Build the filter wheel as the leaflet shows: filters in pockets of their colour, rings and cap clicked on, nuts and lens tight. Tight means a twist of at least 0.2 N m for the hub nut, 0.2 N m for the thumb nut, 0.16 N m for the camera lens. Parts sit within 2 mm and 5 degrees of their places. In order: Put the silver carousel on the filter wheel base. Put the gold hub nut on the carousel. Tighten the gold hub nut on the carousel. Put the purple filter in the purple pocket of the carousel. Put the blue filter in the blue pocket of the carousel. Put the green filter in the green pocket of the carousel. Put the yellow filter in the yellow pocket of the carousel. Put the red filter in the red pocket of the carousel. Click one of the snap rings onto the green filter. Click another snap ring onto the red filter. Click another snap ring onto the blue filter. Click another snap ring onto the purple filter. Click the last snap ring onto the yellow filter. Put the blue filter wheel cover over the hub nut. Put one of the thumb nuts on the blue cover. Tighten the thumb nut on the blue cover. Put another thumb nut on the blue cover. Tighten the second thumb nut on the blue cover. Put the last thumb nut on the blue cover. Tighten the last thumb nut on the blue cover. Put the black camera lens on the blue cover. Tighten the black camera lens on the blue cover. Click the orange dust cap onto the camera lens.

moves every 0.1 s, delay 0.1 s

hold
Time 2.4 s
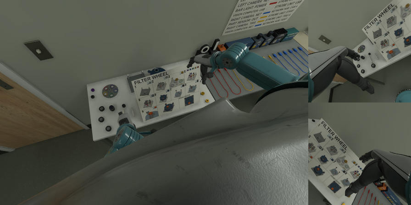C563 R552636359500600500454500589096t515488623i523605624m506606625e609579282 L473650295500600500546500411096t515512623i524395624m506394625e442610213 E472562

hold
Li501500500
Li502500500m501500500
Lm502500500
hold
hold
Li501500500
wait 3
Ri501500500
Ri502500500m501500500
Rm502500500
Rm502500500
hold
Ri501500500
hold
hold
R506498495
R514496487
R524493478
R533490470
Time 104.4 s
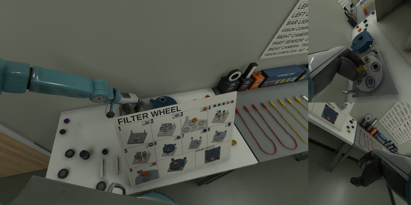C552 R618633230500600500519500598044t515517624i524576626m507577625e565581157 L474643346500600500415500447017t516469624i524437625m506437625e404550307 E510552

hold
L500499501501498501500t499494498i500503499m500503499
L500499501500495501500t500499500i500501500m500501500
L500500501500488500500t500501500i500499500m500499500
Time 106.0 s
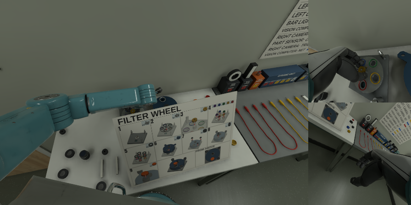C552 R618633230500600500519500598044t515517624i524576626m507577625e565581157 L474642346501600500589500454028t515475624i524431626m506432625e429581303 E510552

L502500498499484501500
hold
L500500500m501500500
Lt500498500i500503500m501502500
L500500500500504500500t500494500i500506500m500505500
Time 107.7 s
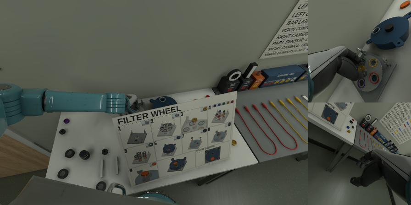C552 R618633230500600500519500598044t515517624i524576626m507577625e565581157 L474643346499600500473499404017t517469624i524438626m506437625e403567301 E510552

L498500501500536499500
L499500501499530499500t498489497m501507498
L499500502499527500500
L499499503500517500500
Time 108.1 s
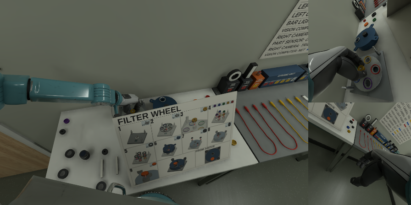C552 R618633230500600500519500598044t515517624i524576626m507577625e565581157 L474643345500600500424500435017t517469624i524438626m506436625e400556303 E510552

L498499503
L498499503500501500500
hold
hold
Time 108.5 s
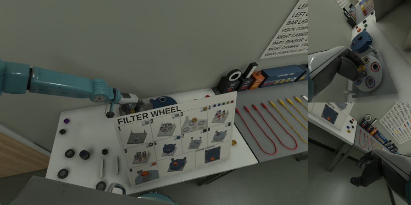C552 R618633230500600500519500598044t515517624i524576626m507577625e565581157 L474643345500600500414500448017t517469624i524438626m507436626e403550306 E510552

L500500500500500500500t497489497m499507497
hold
hold
hold
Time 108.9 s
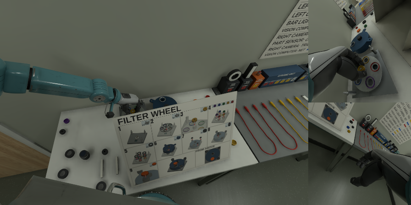C552 R618633230500600500519500598044t515517624i524576626m507577625e565581157 L474643345500600500414500449017t516469624i524438626m506436625e403550306 E510552

L500500500500500500500
hold
hold
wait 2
L499500501500498500500t499494499i500502500m500503499
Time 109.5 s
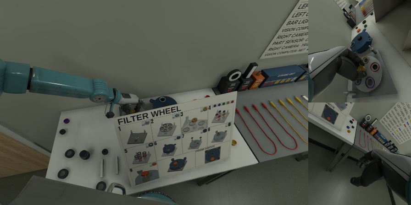C552 R618633230500600500519500598044t515517624i524576626m507577625e565581157 L474643345500600500414500449017t515470624i524439625m506437625e403550306 E510552

L499499502500495501500t501500500i500499500m500501500
L499499502500488501500t500501500m500499500
L499500501500479500500t500502500i500499500m500498500
L499501500500466500500t499502500i500498500m500498500
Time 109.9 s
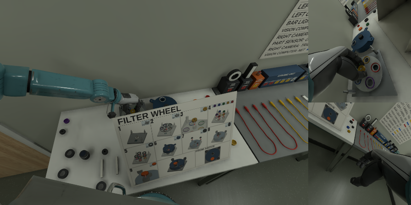C552 R618633230500600500519500598044t515517624i524576626m507577625e565581157 L474643346499600500419499442020t516471625i524437626m506436626e401554305 E510552

L500500501501455500500t500502500i500498500m500497500e501532488
L500499501501448500500t500503500i499497500m500497500
L501499501501444500500i499497499
L501500500501442501500e536527507
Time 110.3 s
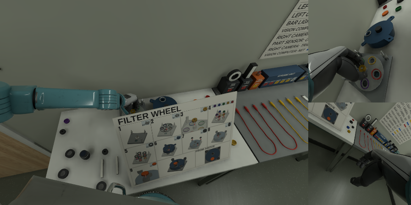C552 R618633231500600500519500598044t515517624i524576626m507577625e565581157 L474643346500600499467499406025t516473625i524434626m506433626e401567300 E510552

L502500499501442501500
L502500499501443501500e548522508
L502501499500442501500
L502500499500442501500
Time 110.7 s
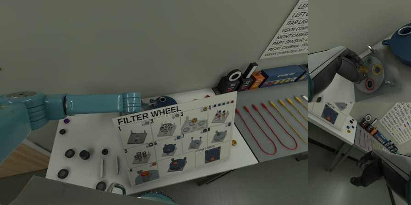C552 R618633230500600500519500598044t515517624i524576626m507577625e565581157 L474642346501600500550500413029t515475625i523432625m506431626e418577302 E510552

L502500498499443500500t500499500e551511501
L502500498499460500500
L502501498500483501500
hold
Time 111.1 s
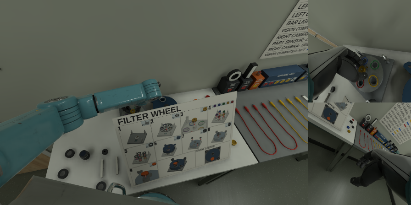C552 R618633230500600500519500598044t515517624i524576626m507577625e565581157 L474642346501600500596499472028t516475625i523432625m506431626e437583302 E510552

hold
L500500500500502500500t500498500m500502500
L501500500500505500500t500494500i501506501m500506500
L500500500499511500500i501510501
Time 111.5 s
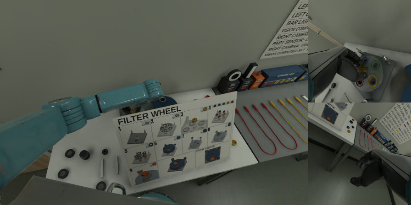C552 R618633230500600500519500598044t515517624i524576626m507577625e565581157 L474643346500600500597500474028t516474625i523432625m506432626e438583302 E510552

L500500500499517500500t499495500i500505500m500506500
L500500500500523500500t499499499i500504499
L500500500500527500500t500492497i499504498m500503498
L500500500500529500500t501486496i499507498m500505497e474492501
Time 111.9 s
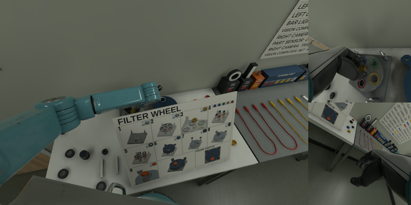C552 R618633230500600500519500598044t515517624i524576626m507577625e565581157 L474643346499600500588500452019t516471625i524437626m506437626e432582302 E510552

L500500500500530499500
L500499500500529499500
L499499500500529500500t500487496i499507498m500506498
L499500501500529500500e475487499
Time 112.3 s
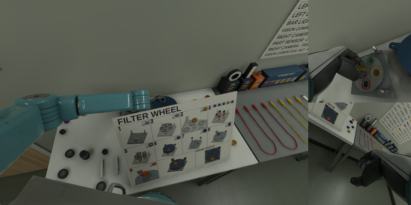C552 R618633230500600500519500598044t515517624i524576626m507577625e565581157 L474643346500600500560500420017t516470624i524437626m506437625e421579302 E510552

L500500501500529500500t500486496
L499499500499529500500t501484495i498508497
L499499500499529500500t501482495i498509497m500507497
L499500501500529499500
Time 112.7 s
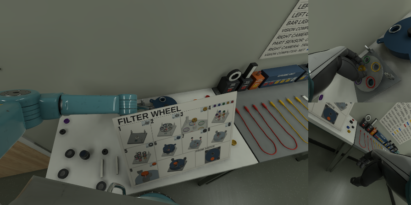C552 R618633230500600500519500598044t515517624i524576626m507577625e565581157 L474643346499600500520500402017t516470624i524438626m506438625e411574301 E510552

L499499501500529499500t501483495e480485497
L499499501500529500500
L500500501500529500500
L499499501500529499500
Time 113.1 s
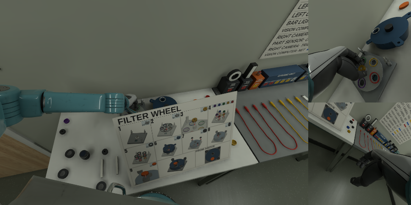C552 R618633230500600500519500598044t515517624i524576626m507577625e565581157 L474643346499600500477500403017t516469624i524438626m506437625e403568300 E510552

L499499501499529499500
L500500501499529500500e496479506
L500500500499529500500
L500500500499527500500
